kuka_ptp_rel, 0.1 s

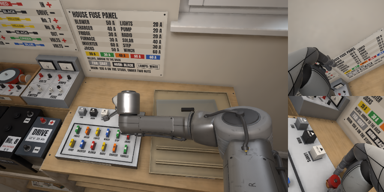R joints 63 36 -91 88 31 -43 68, 702 -54 59, 1 -1 -100, 90 43 0, 16, tips 15 28 134, 16 74 136, 7 47 78, -11 44 70. L joints 98 41 -49 93 70 -105 66, 689 70 619, 0 0 -100, -100 0 0, 104, tips 9 10 133, 25 -112 135, 7 -113 135, -11 -113 131. Torso joints 835. Base. Camera 257 -187 711, 65 4 -76, 2 -100 -3

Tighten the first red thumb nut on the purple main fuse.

R: GRIP(17.3)
